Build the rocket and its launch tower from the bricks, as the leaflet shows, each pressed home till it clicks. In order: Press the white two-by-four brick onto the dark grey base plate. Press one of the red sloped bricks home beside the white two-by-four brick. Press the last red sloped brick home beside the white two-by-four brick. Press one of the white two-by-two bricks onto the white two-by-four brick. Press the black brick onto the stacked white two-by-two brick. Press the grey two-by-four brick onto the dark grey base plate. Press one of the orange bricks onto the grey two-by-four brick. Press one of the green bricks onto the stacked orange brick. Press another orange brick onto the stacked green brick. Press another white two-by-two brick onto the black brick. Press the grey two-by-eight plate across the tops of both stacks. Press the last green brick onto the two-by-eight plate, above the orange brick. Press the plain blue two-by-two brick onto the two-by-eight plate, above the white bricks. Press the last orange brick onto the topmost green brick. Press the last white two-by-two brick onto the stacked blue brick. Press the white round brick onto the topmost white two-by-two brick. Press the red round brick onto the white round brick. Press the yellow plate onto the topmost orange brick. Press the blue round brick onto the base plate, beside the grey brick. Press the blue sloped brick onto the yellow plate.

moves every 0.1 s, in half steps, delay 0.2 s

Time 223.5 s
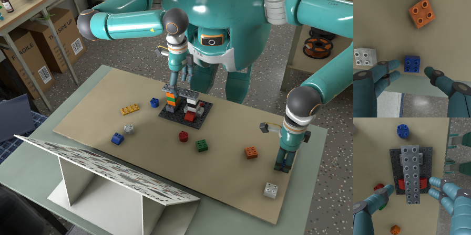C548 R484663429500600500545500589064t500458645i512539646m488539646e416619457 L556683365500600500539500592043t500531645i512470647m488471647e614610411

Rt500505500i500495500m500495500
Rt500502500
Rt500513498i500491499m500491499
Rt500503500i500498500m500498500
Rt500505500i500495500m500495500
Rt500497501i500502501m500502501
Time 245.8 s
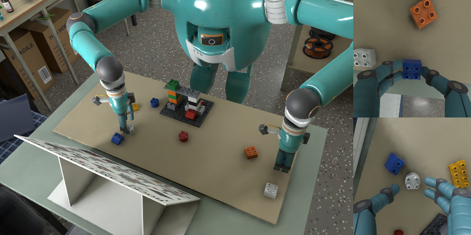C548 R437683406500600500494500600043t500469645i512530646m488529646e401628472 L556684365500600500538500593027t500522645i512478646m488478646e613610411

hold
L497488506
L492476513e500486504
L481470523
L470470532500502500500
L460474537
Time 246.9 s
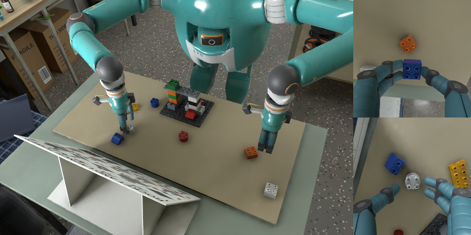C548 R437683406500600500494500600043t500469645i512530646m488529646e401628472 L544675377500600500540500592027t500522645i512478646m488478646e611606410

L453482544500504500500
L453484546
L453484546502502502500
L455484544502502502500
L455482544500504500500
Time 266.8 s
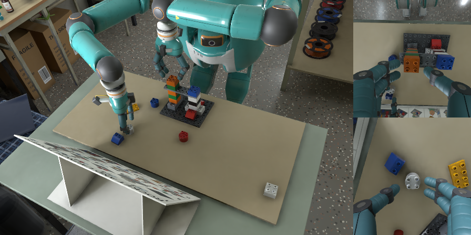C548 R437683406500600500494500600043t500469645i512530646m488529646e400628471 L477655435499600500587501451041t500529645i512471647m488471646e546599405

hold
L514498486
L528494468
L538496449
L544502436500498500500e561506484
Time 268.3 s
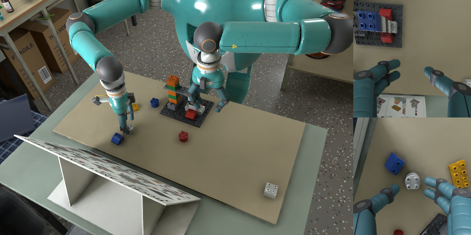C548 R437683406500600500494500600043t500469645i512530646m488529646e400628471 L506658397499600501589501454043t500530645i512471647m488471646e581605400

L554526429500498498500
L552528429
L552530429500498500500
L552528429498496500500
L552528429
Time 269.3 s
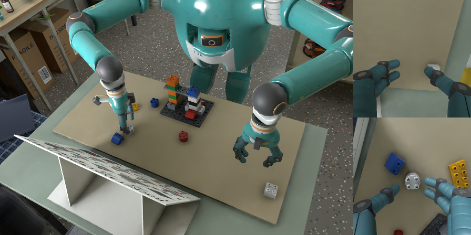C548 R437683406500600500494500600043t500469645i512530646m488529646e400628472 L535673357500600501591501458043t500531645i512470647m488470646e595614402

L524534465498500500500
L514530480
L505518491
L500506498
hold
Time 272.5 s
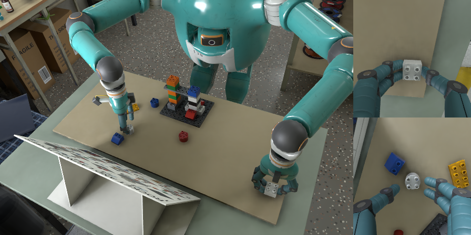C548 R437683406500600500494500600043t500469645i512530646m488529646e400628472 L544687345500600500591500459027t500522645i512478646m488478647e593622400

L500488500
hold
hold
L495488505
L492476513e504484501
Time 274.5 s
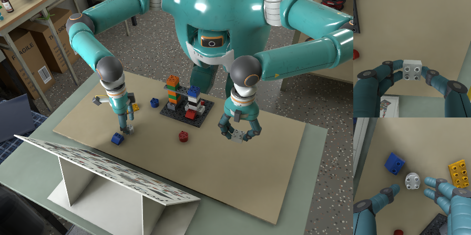C548 R437683406500600500494500600043t500469645i512530646m488529646e400629471 L523668379500600501590500456027t500522645i512478646m488478647e595611402

L466484553
L468486554502502500500
L468480552
L470482552502502500500
L472482550
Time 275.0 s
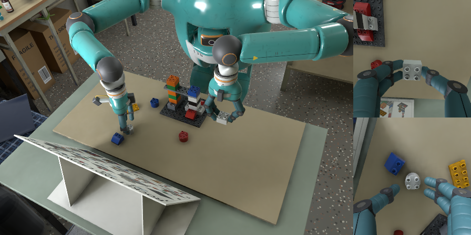C548 R437683406500600500494500600043t500469645i512530646m488529646e401628471 L514663394500600501589500455027t500522645i512478646m488478647e589607401

L470482550
L468482550500502500500e466482500
L466488551
L466492553502502500500
L466494555
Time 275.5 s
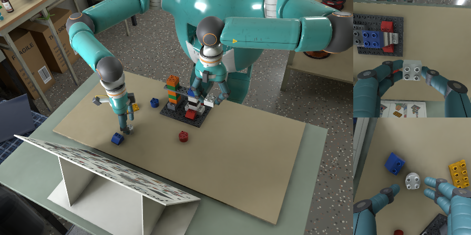C548 R437683407500600500494500600043t500469645i512530646m488529646e400628471 L506658408500600501588500453027t500522645i512478646m488478647e581604401

L466498555
L470498550
L475498543
L482498534
L487500524
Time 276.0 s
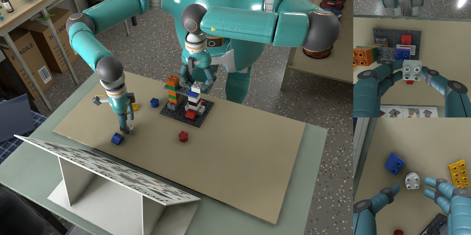C548 R437683406500600500494500600043t500469645i512530646m488529646e400629471 L497657422501600502588500453027t500522645i512478646m488478647e569602400

L494506513e490496501
L496510502
L498512498
L500512498
L500506500
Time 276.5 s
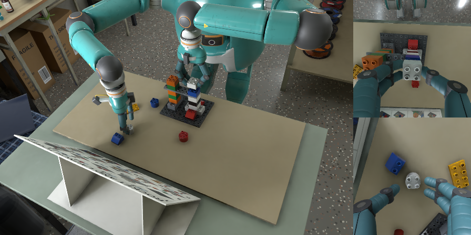C548 R437683406500600500494500600043t500469645i512530646m488529646e400627472 L494658426500600502588501453027t500522645i512478646m488478647e565601401

L502506500
hold
L500500500
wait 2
L500502500
L502504500498502500500
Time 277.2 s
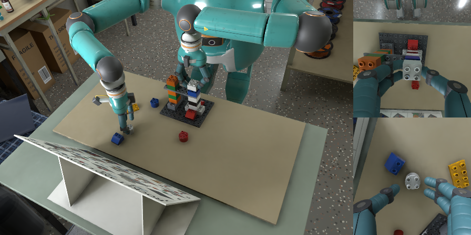C548 R437683406500600500494500600043t500469645i512530646m488529646e400628471 L494660426500600502588501453027t500522645i512478646m488478647e565602401

L502506500
hold
L500504498
L500506500
L500504500
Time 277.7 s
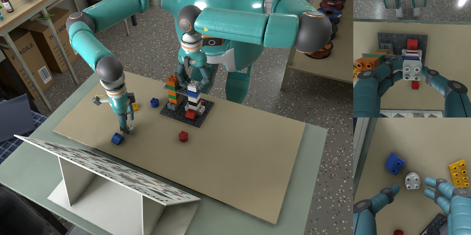C548 R437683406500600500494500600043t500469645i512530646m488529646e400628472 L495661426500600501588500452027t500522645i512478646m488478647e565602400

hold
hold
L498502500502498500500
L498500502
L498502502
hold
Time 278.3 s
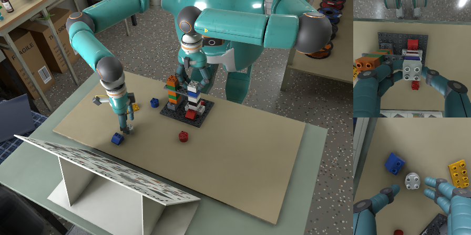C548 R437683406500600500494500600043t500469645i512530646m488529646e400628472 L494661426500600502588501452027t500522645i512478646m488478647e565603400

L500502500
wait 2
L500504500t500487495i500510497m500510497
L500508500t500486495i500511497m500511497
L500512500
L500512500
L500512500
L500512500
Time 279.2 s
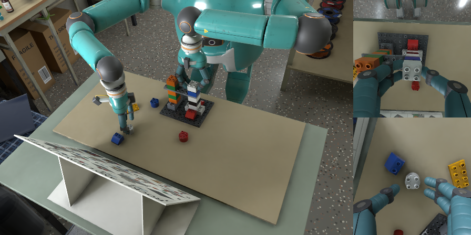C548 R437683407500600500494500600043t500469645i512530646m488529646e400628472 L494662426500600502588501453026t500522645i512478646m488478647e565603400

L500512500
L500512500
L500514500
hold
hold
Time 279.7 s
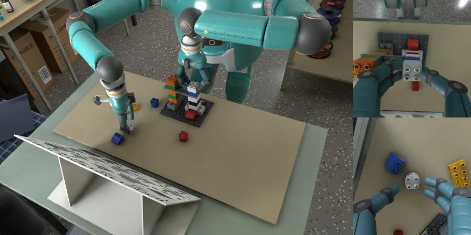C548 R437683407500600500494500600043t500469645i512530646m488529646e400628472 L494662426500600502588501453026t500522645i512479646m488478646e565604400

L500514500
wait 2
L500508500t500493498i500505499m500505499
L500504500t500499500i500501500m500501500
L500502500t500501500i500499500m500499500
L500500500t500503500i500497500m500497500
L500494500t500503500i500496500m500496500
L500488502t500506500i500494500m500494500
L500482502
L500476500i500497500
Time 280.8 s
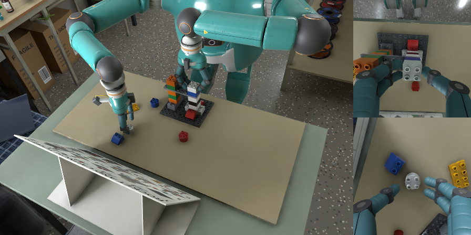C548 R437683406500600500494500600043t500469645i512530646m488529646e400628471 L494662426500600502588501453032t500525645i512476646m488476647e565603400

L500472500
L500472500
L498482500
hold
L500500500
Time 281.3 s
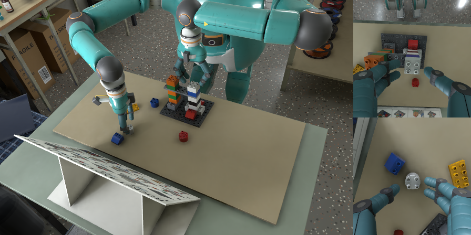C548 R437683406500600500494500600043t500469645i512530646m488529646e400628472 L494655427500600502588501453042t500530645i512471646m488471647e565600401

hold
L504500498
L515492490
L528482482
L539480475500492500500
L545486470500482500500
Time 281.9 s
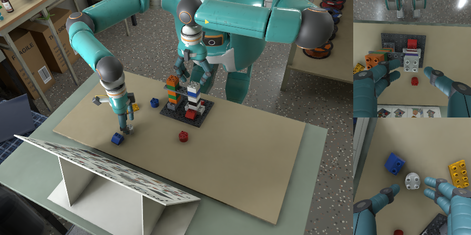C548 R437683406500600500494500600043t500469645i512530646m488529646e400628472 L495654426500600502588501453042t500530645i512471646m488471647e566600401

L543490471500474500500
L541492473500468500500
L539494473500466498500
L539494473500466498500
L539496473498466500500e546492512
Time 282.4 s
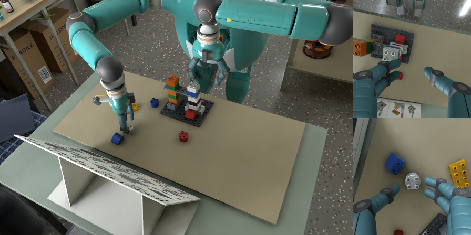C548 R437683406500600500494500600043t500469645i512530646m488529646e400628472 L506650419500600502594501467042t500530645i512471646m488471647e580599402

L541496473498466500500
L541494475500468500500
L543494475500468498500t500501500i500499500
L543496475500466498500
L541496473500466500500
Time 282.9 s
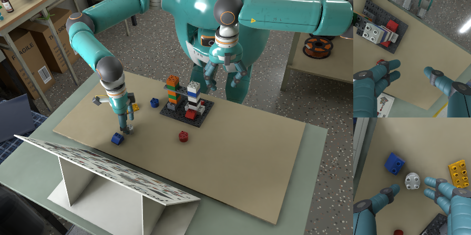C548 R437683406500600500494500600043t500469645i512530646m488529646e400628471 L518648411499600501600501502042t500530645i512471646m488471647e593598405

L541496473500466500500
L541494473500466498500
L541494473500466498500
L539494473498466500500
L537494475498470500500
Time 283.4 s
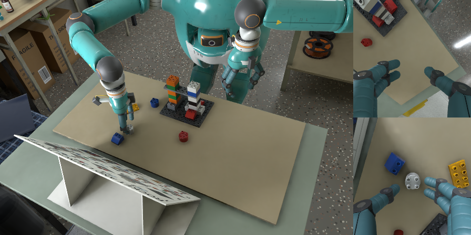C548 R437683406500600500494500600043t500469645i512530646m488529646e400628471 L528647404499600501595500531043t500531645i512471647m488471647e604599409

L534494480500474498500e524494517
L526496485500478498500
L517498488500484500500
L509498493500492500500
hold
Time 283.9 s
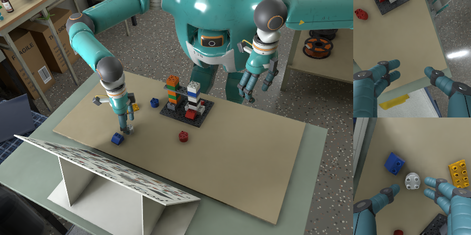C548 R437683407500600500494500600043t500469645i512530646m488529646e400629471 L539646397500600500581500558043t500531645i512471647m488471647e611598413

L500500500
hold
hold
R500504500
R500508500
R498514500t500503500i500498500m500498500
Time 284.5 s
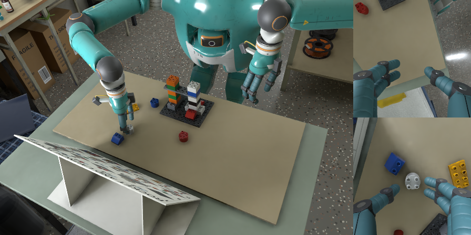C548 R437683406500600500494500600043t500469645i512530646m488529646e400628471 L540645396500600500579500561043t500531645i512471647m488471647e612598414

R498518500t500502500
R496520502500498500500t500503500
R496518502t500501500i500498500
R496514500t500503500m500499500
R498508500t500500501m500500501
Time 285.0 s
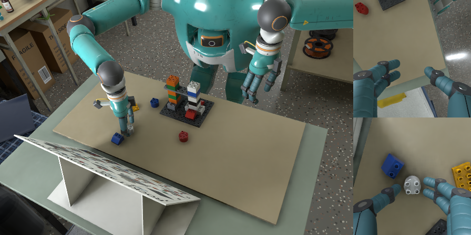C548 R436687407500600500493500600039t500472645i512528646m488527646e400630472 L540645396500600500579500561043t500531645i512471647m488471647e612598414

R498504500t500503500i500499500m500498500
Rt500499500m500500501
Ri500500501
Rt500504500i500497500m500496500
Rt500512500i500489500m500487499
Ri500488500m500488500
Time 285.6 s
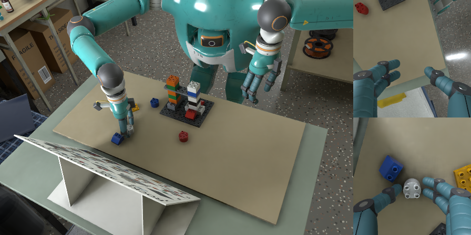C548 R436689407500600500493500600037t500473645i512527647m488527647e400631472 L540645396500600500579500561043t500531645i512471647m488471647e612598414

Rt500501500i500499500m500498500
Rt500503498i500500499m500496498
Rt500508496i500497498m500493497
Rt500510496i500495498m500492497
Rt500511496i500493498m500490497
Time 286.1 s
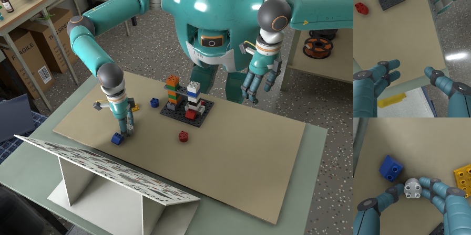C548 R436689407500600500493500600026t500478646i512520646m488522647e400631472 L540645396500600500579500561043t500531645i512471647m488471647e612598414

Rt500510497m500489497
Rt500508498i500495499m500490497
Rt500506498i500497499m500492497
Rm500492498
Rt500507498
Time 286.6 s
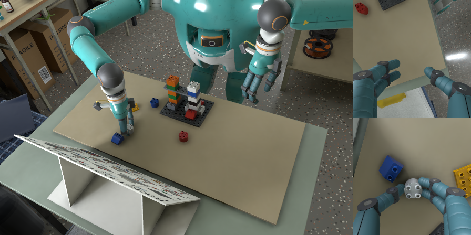C548 R436689407500600500493500600024t500480645i512519646m488521647e400631472 L540645396500600500579500561043t500531645i512471647m488471647e612598414

hold
R500498502
R500494502
R500488500
R500486498
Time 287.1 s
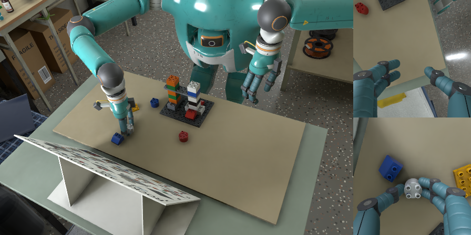C548 R436688407500600500493500600024t500479645i512519646m488521647e400631472 L540645396500600500579500561043t500531645i512471647m488471647e612598414

R500484498
R500482500
R500488500
hold
hold
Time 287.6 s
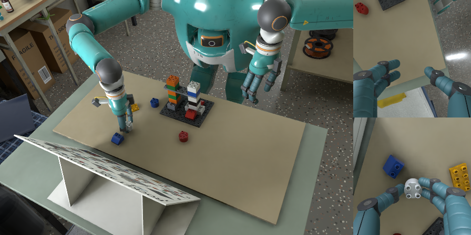C548 R436684407500600500493500600024t500479645i512519646m488521647e400630472 L540645396500600500579500561043t500531645i512471647m488471647e612598414

R506490499
R512478501
R521466503500504500500
R529462505500510500500
R537464507500514500500
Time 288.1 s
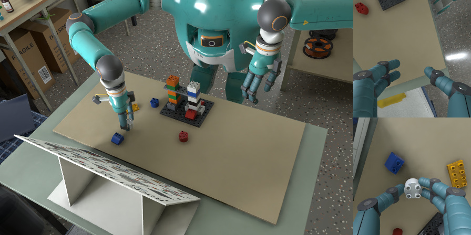C548 R438681407500600500494500600024t500479645i512519646m488521647e400628472 L540645396500600500579500561043t500531645i512471647m488471647e612598414

R545466508502514500500e514478486
R547468506502514500500
R547470504500514500500
R547472506500514498500
R547468506500514498500
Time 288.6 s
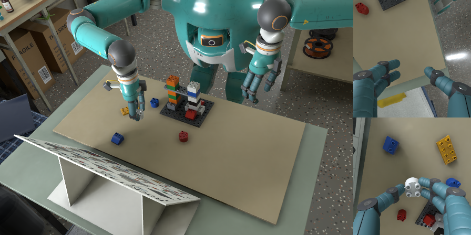C548 R448672409500600500505500600024t500479645i512519646m488521647e404623468 L540645396500600500579500561043t500531645i512471647m488471647e612598414

R549468508502514500500
R551470508502514500500
R549470506502514500500
R547468506500514500500
R547468506500514500500
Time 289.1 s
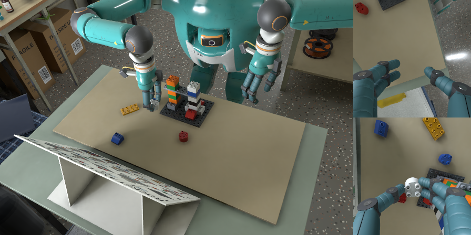C548 R463663411501600501520499598024t500479645i512519646m488521647e410620462 L540645396500600500579500561043t500531645i512471647m488471647e612598414

R547470506500512498500e526464485
R547472508502514498500e523454491
R548472512502514500500
R547478520500514500500
R546490529500514498500
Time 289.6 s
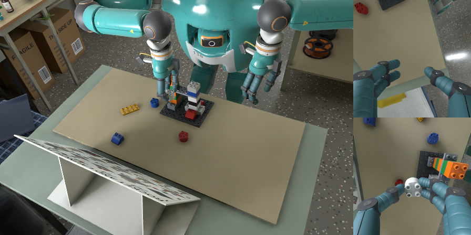C548 R476654413501600501533498594024t500479645i512519646m488521647e417612458 L540645396500600500579500561043t500531645i512471647m488471647e612599414

R544496533500514498500
R543498535502514500500
R540498533
R536498532e515488494
R527500525
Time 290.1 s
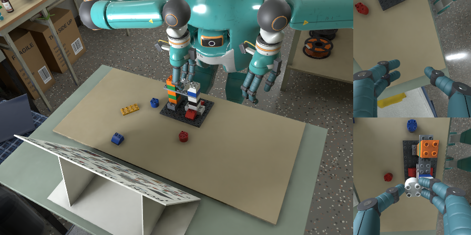C548 R488652421502600502545498589024t500479645i512519646m488521647e422608455 L540645396500600500579500561043t500531645i512471647m488471647e612598414

R518502516
R509506509
R502508504
R500510500
R500510500
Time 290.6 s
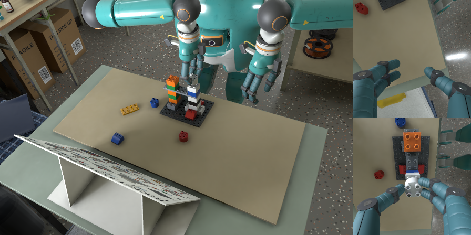C548 R494653426502600502545498589024t500479645i512519646m488521647e425607454 L540646396500600500579500561043t500531645i512471647m488471647e612598414

R500508500
R500506500
hold
hold
hold
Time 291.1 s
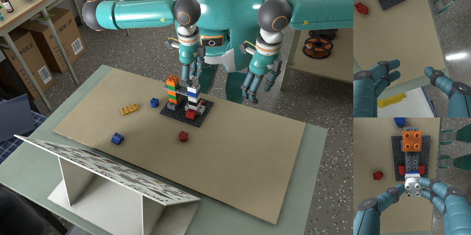C548 R494655426502600502545497589024t500479645i512519646m488521647e425608454 L540645396500600500579500561043t500531645i512471647m488471647e612598414

R498500500498506496500
R498500500497510494500
R498502500498508496500
R500504500
hold
hold
